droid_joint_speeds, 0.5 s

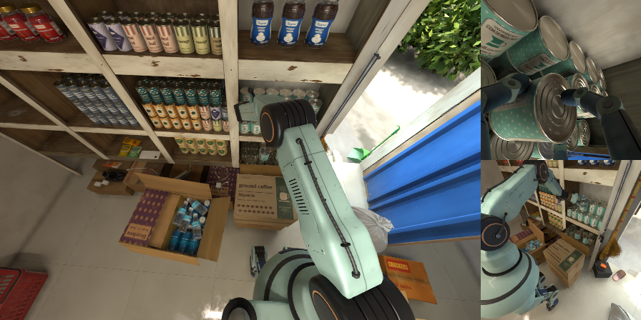R joints -20 60 65 85 -54 7, 764 78 509, 73 -58 -37, -40 -79 46, 54, tips 0 -48 146, 8 4 145, -42 23 146. Torso joints 288. Base. Camera 41 213 1079, 52 2 -85, 4 -100 0

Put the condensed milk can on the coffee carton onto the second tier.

[0.03, 0.09, -0.20, 0.06, 0.04, -0.13, 0.73, -0.002, -0.002, 0.000, 0.000, 0.000, 0.000, 0.000, 0.000, 0.000, 0.000, 0.000, 0.000, 0.000]
